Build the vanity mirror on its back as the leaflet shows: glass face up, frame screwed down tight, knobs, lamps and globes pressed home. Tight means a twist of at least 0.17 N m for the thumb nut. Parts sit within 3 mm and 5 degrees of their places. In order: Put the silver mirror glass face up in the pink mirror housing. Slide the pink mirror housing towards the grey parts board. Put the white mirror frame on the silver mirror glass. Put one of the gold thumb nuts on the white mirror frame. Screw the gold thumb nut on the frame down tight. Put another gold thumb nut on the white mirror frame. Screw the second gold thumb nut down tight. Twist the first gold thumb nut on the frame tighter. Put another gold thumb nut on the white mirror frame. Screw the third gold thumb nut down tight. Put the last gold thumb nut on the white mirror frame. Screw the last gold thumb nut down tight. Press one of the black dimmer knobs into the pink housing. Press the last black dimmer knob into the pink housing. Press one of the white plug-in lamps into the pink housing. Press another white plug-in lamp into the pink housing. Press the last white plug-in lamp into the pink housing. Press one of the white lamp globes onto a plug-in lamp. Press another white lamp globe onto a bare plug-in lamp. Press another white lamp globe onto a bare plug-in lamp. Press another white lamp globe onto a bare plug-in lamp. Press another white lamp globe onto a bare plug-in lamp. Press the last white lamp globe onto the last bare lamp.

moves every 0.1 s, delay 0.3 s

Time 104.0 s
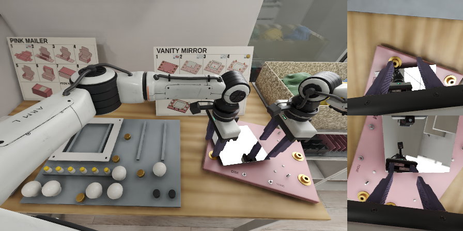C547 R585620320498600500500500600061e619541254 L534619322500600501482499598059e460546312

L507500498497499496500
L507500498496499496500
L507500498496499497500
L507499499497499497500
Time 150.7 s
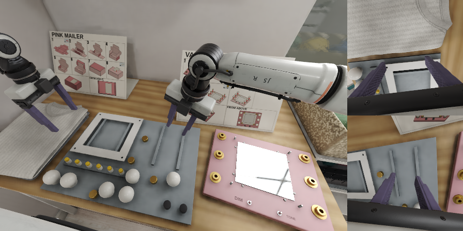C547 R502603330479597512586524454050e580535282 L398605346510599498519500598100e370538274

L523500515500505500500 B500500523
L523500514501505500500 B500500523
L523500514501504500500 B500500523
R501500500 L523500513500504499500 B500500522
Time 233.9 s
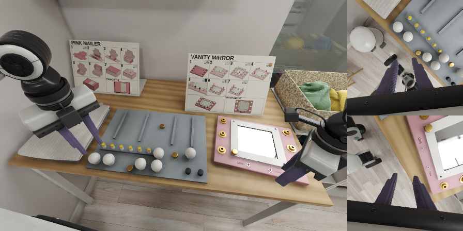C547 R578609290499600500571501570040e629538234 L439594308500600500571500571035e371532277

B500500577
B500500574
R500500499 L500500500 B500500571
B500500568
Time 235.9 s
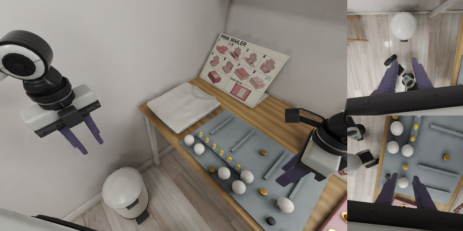C547 R578609289499600500571501570040e629538234 L440594308499600500571500571035e372532278

R500508500
R500517499
R500527499
R501533499
R500536499
R500536499501501500500
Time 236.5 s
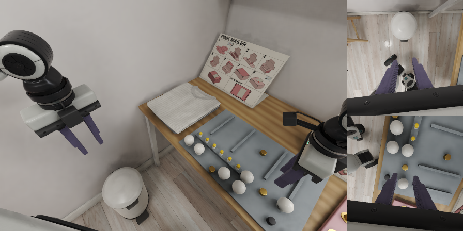C547 R578614289499600500571501570040e629541234 L440594308499600500571500571035e372532278

R500533500
R500528500
R499522499
R500517500
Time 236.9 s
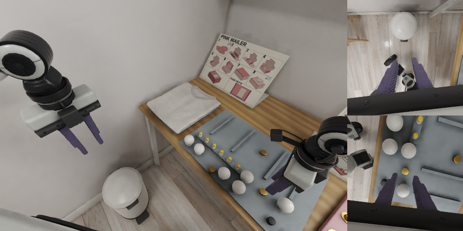C547 R578628289499600500572501570040e628545234 L440594308499600500571500571035e372532278

R500515500
R500515500
R500512500e498501504
R500508500
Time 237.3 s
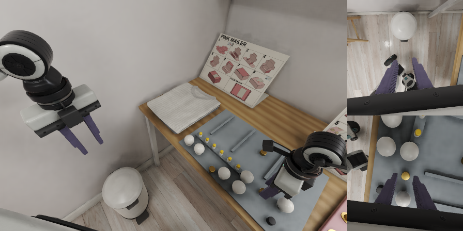C547 R578639289499600500572500569040e627549235 L440594308499600500571500571035e372532278

R501504501
hold
hold
hold
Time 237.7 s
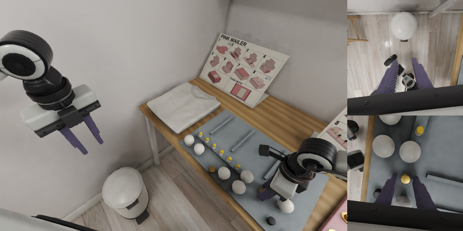C547 R578644289499600500572500570040e626551236 L440594308499600500571500571035e372532278

R500499500500500500493
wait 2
R500500500500500500504
hold
R500500500500500500493
hold
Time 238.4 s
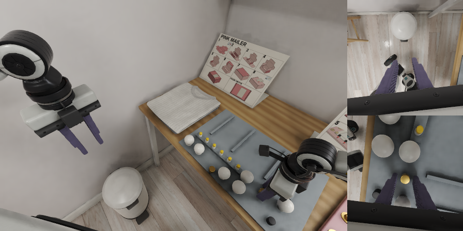C547 R579644289499600500572500570040e627551236 L440594308499600500571500571035e372532278

hold
R500500500500500500504
hold
R500500500500500500493
hold
R500500500500500500493
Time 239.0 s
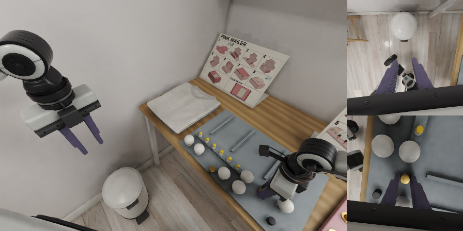C547 R579644289499600500572500570026e627551236 L440594308499600500571500571035e372532278

hold
hold
R500500500500500500493
hold
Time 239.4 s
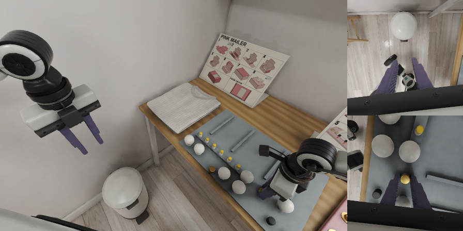C547 R579644289499600500572500570022e627551236 L440594308499600500571500571035e372532278

hold
R500500500500500500504
hold
hold
hold
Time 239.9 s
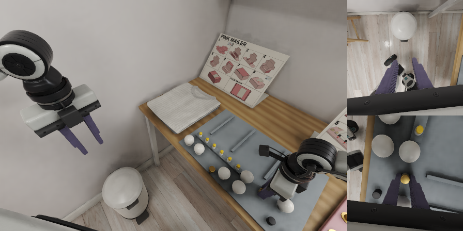C547 R579644289499600500572500570022e627551236 L440594308499600500571500571035e372532278

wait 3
R500493500
R500485500
R500476501
R500470500
R507470495499498499500
R517475490499495499500
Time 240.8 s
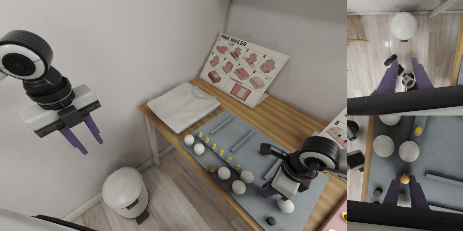C547 R579641289499600501572500570022e627549236 L440594308499600500571500571035e372532278

R529485483499491500500
R539494478500489500500
R543499476500488500500
R543500475500487500500
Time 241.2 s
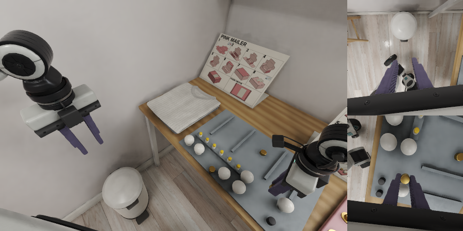C547 R584628286500600500568500574022e631543226 L440594308500600500571500571035e372532277

R543501475499487500500
R543501476499488500500
R544500477500488500500
R544500477500487499500
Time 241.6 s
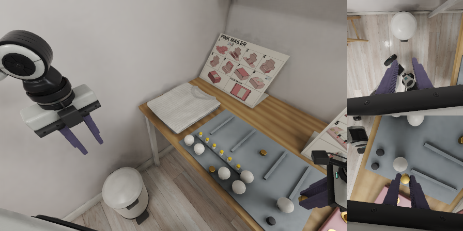C547 R602627275499600500553500585022e633540206 L440594308500600500571500571035e372532277

R543500477500487499500
R543499476500487499500
R543499476499487500500
R543499476499488500500
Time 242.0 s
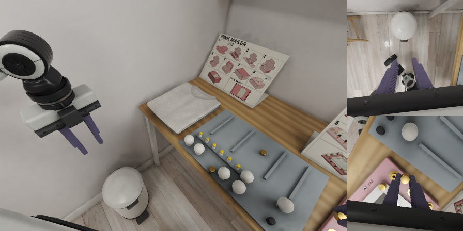C547 R622627264499600500535500594022e631537191 L440594308500600500571500571035e372532278

R543500476500488499500e495499482
R543500476500487499500e495501485
R543500476500487500500
R543499476500487500500
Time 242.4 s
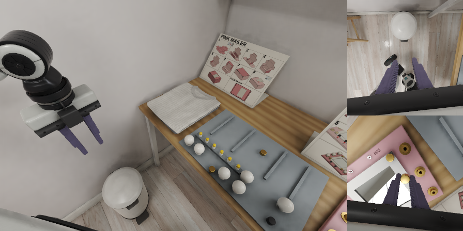C547 R641627253499600500517500599022e628535182 L440594308500600500571500571035e372532277

R542500476500487499500
R542500476499487499500
R543500476499487499500
R543500477500488499500
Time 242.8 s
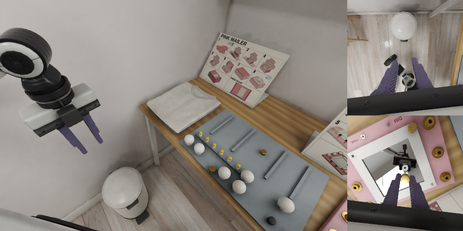C547 R657626243499600500500500600022e627534179 L440593308500600500571500571035e372532278

R540501478500488499500
R535503480500489499500
R522507488500494499500
R509509496
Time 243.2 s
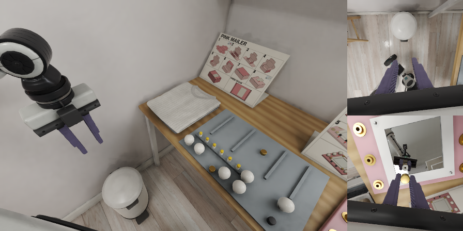C547 R678626231499600500479500598022e628535182 L440593308500600500571500571035e372532278

hold
hold
hold
hold
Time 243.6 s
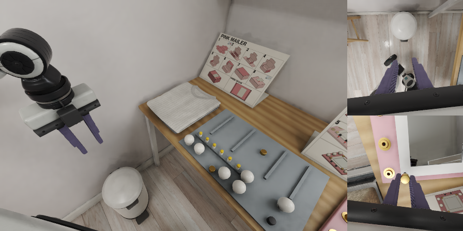C547 R687629227500600500471500596022e629535185 L440593308500600500571500571035e372532278

hold
R500503501500497500500
R500507501500495500500
R501510501500493501500
R501512501500492501500
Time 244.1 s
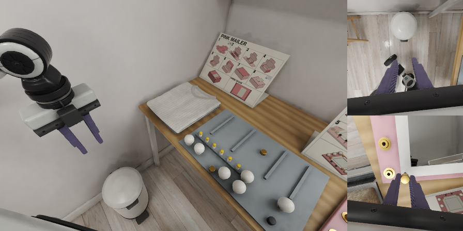C547 R686629227500600500471500596022e629536185 L440593308499600500571500571035e372532278

R501511501500493500500
R501509501500495499500
R500507500
R500506500500499500500
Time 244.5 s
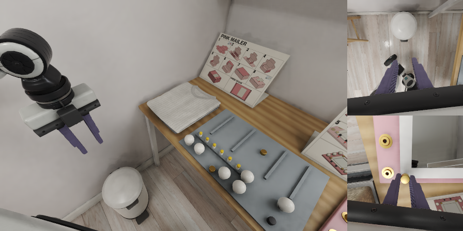C547 R687634227499600500460500592022e630537188 L440593308499600500571500571035e372532278

R500506500
R500505500
R500504501
R500503501
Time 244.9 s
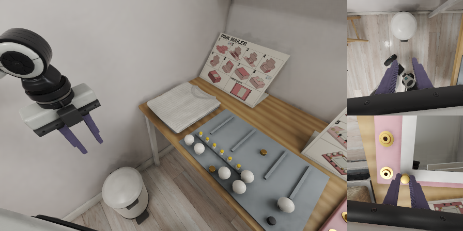C547 R687637227499600500457500590022e631537190 L440593308499600500571500571035e372532278

R500503501
hold
hold
R500503501500523500506
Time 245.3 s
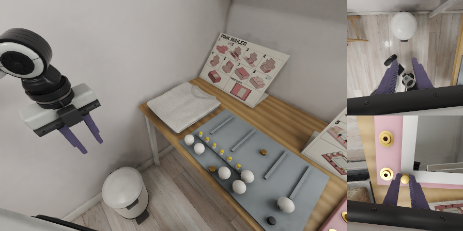C547 R687638227500600500457500590022e631537190 L440593308500600500571500571035e372532278

R500503501500546500500
R500503501500554500500
R500503501500555500500
R500503501500555500500
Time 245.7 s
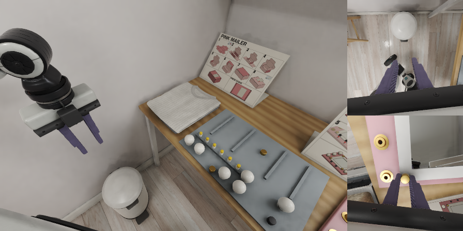C547 R687638227499600500480500598022e631537190 L440593308500600500571500571035e372532278

R500503501500555500500
R500503501500555500500
R500503501500555500500
R500503501500555500500
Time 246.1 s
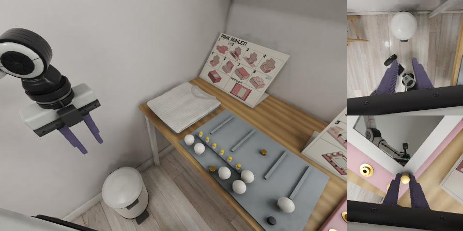C547 R687638227499600500567500575023e631537190 L440593308500600500571500571035e372532278

R501503501500555500500
R501503502500555500500
R501503502500555500500
R501502501500555500500
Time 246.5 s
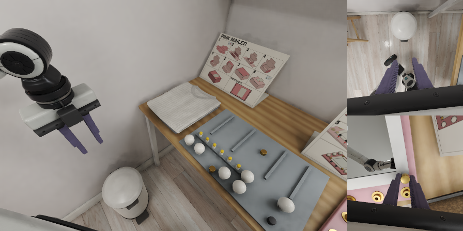C547 R687638227499600500600501501023e631537190 L440593308500600500571500571035e372532278

R501502501500555499500
R501502501500555499500
R501502501500555500500
R501502501500555500500
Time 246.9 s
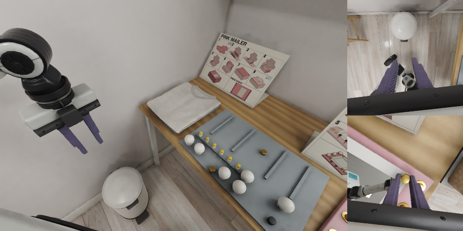C547 R687638227500600500568500427023e631537190 L440593308500600500571500571035e372532278

R501502501500555499500
R501502501500555499500
R501502501500555500500
R501502501500555500500
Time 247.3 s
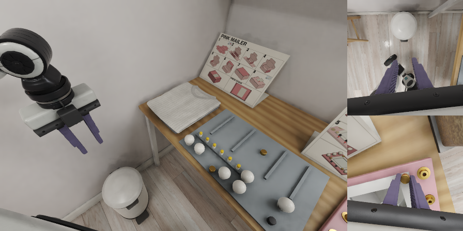C547 R687638227500600500502500400023e631537190 L440593308500600500571500571035e372532278

R501502501499555500500
R501502501499555500500
R500502501500555500500
R500502501500554500500
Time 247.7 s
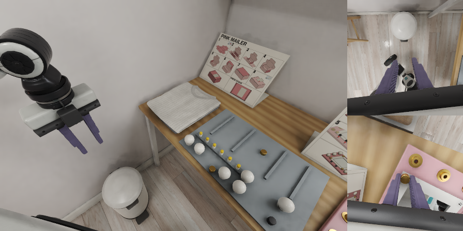C547 R687638227500600500427500432023e631536190 L440593308500600500571500571035e372532278

R500502501500554500500
R500502501500555500500
R500502501500552500500
R500502501500532500500
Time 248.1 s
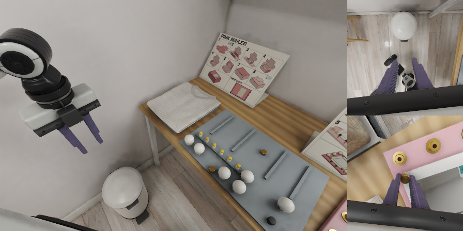C547 R687638227500600499400500507023e631537191 L440593308500600500571500571035e372532278

R500502501500511500500
hold
hold
hold
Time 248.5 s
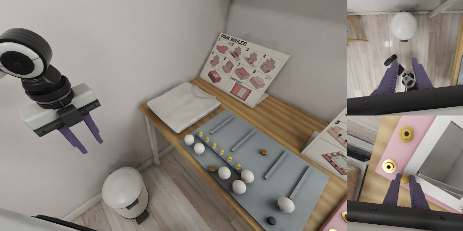C547 R687638227500600499422500562023e631537191 L440593308500600500571500571035e372532278

R500501501500500500514
R500501501500500500512
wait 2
R500501499500496500500
R500500499500477500500
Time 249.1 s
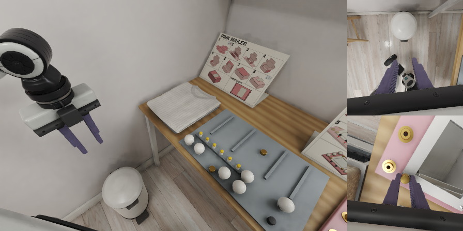C547 R687638227500600500422500562037e631537191 L440593308499600500571500571035e372532278

R500500499500457500500
R500500500500448500500
R500500500500446500500
R500500500500445500500
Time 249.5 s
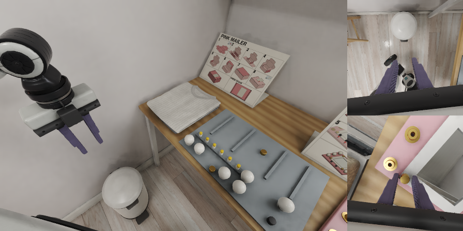C547 R687638227500600499409500541035e631537191 L440593308499600500571500571035e372532278

R500500500500446500500
R500500500500446500500
R500500500500446500500
R500500500500446500500
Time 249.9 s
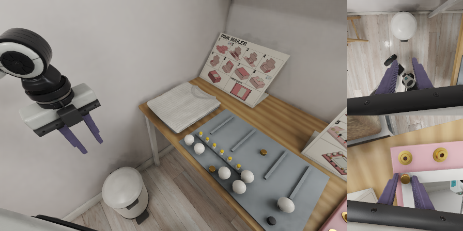C547 R687638227500600499412500452035e631537191 L440593308499600500571500571035e372532278

R500500500501445500500
R500500500501445500500
R500500500500446500500
R500500500500446500500
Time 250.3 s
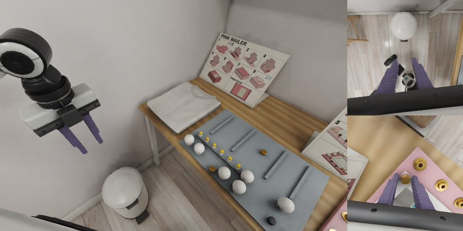C547 R687638228500600500477500403035e631536191 L440593308499600500571500571035e372532278

R500500500500446500500
R501500500500446500500
R500500500500446500500
R500500500500446500500
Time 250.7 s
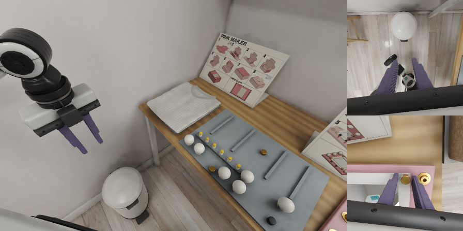C547 R687638228500600500557500418035e631536191 L440593308499600500571500571035e372532278

R500500500500446500500
R500500500500446501500
R500500500500446501500
R500500500501446500500
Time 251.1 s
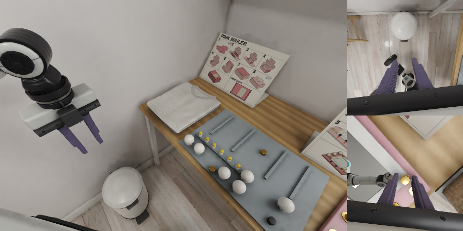C547 R687638228500600500599500486035e631536191 L440593308499600500571500571035e372532278

R500500500501446500500
R500500500500446500500
R500500500500445500500
R500500500500445500500
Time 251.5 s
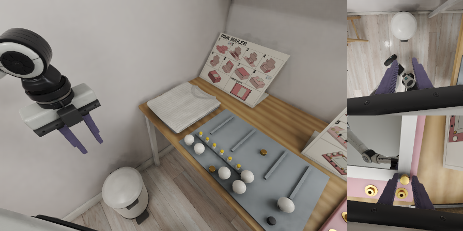C547 R687638227499600501583500555035e631536191 L440593308499600500571500571035e372532278

R500500500500446500500
R499500500500446500500
R500500500500450500500
R500500500500469500500
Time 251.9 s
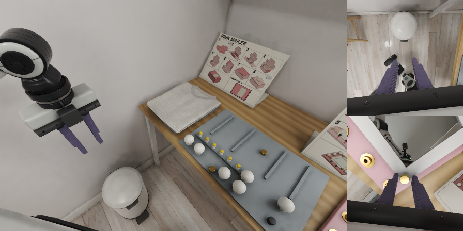C547 R687638227499600500504500600035e631536191 L440593308499600500571500571035e372532278

R500500500500489500500
R500500500
hold
R500500500500501500496
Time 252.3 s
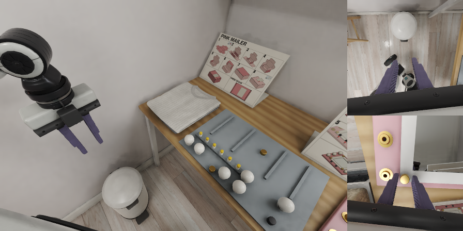C547 R687638227499600500457500590035e631536191 L440593308499600500571500571035e372532278

hold
hold
R500500500500500500496
hold
R500500500500500500496
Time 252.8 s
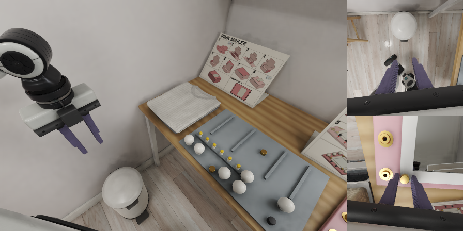C547 R687638227499600500457500590031e631536191 L440593308499600500571500571035e372532278

hold
R499500501500500500496
hold
hold
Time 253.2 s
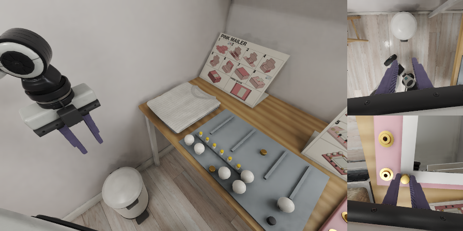C547 R687638227500600500457500590023e631536191 L440593308499600500571500571035e372532278

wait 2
R499500501500523500500
R499500501500546500500
R499501501500554501500
R500501501500555501500
R500501501500554500500
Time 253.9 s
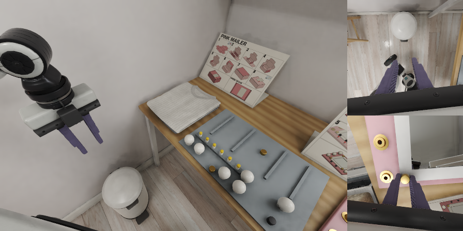C547 R687638227500600499490501599023e631536191 L440593308499600500571500571035e372532278

R500501501500554500500
R500501502500555500500
R500501502500554500500
R500501502500554499500
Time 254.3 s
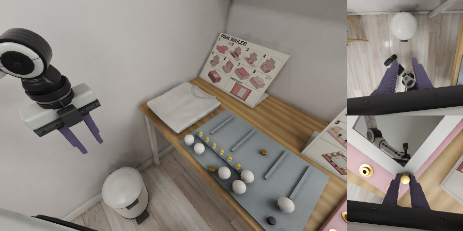C547 R687638227499600500567501574023e631536191 L440593308500600500571500571035e372532278

R500501502500555499500
R500501501501554500500
R500501501501554500506
R500501501500554500500
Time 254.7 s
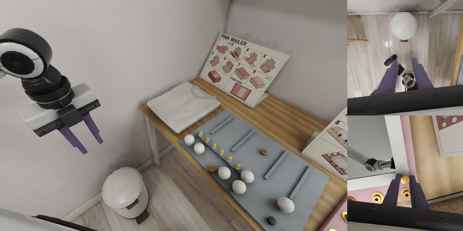C547 R687638228500600500599500511023e631536191 L440593308500600500571500571035e372532278

R500501501500554500500
R500501501500554500500
R500501501500554500500
R500501501500555500500
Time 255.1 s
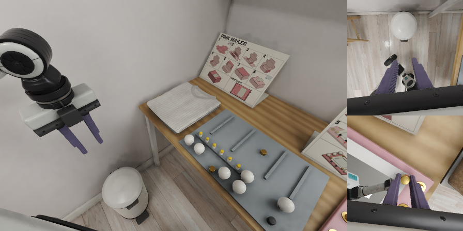C547 R687638228500600501568500426023e631536191 L440593308500600500571500571035e372532278

R499501501500555500500
R500501501500554500500
R500501501500554500500
R500501501500554500500
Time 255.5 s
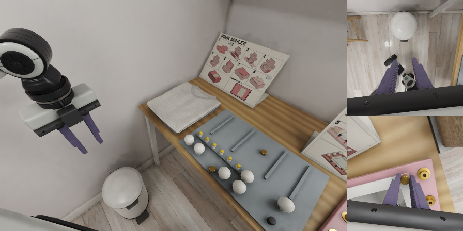C547 R687638227500600500491500400023e631536191 L440593308500600500571500571035e372532278

R500501501500554500500
R500501501500554500500
R500501502500554500500
R500501502500555500500
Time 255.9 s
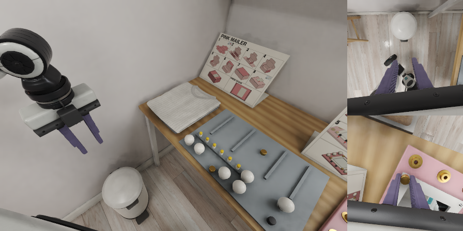C547 R687638227500600500427500432023e631535191 L440593308500600500571500571035e372532278

R500501502500555501500
R500501502500554500500
R500501502500550500500
R501501502500531500500
